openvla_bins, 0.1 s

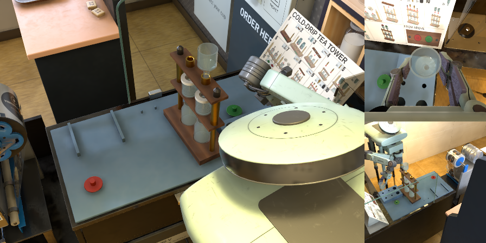R 325 -59 1303, 51 31 80, 51 64 -57, 57. Base. Camera 1111, 0 -67 -74

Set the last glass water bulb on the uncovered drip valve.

120 116 117 128 114 115 100 128 128 128
